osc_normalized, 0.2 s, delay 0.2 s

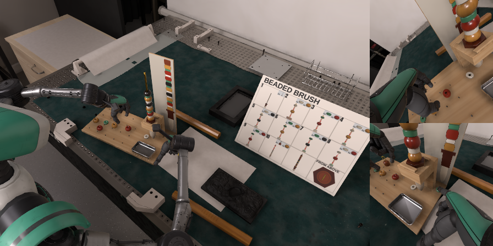R 556 -71 828, -39 38 -84, 87 44 -20, 90, tips 15 -12 123, 25 141 100, 6 43 74, -10 40 66, -21 39 59. L 555 154 887, 0 0 -100, -99 -13 0, 23, tips 15 -21 124, 15 -73 125, 6 -44 75, -10 -41 66, -22 -39 60. Base. Camera 116 -598 1706, 52 47 -72, 66 -75 -1

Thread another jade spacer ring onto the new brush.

[-0.017, -0.008, 0.000, 0.000, 0.000, 0.000, -0.85, 0.000, 0.000, 0.000, 0.000, 0.000, 0.000, 0.000, 0.000, 0.000, 0.000, 0.000, 0.000, 0.000, 0.000, 0.000, 0.000, 0.000, 0.000, 0.000, 0.000, 0.000, 0.52, 0.000, 0.000, 0.000, 0.000, 0.000, 0.000, 0.000, 0.000, 0.000, 0.000, 0.000, 0.000, 0.000, 0.000, 0.000, 0.000, 0.000, 0.000]
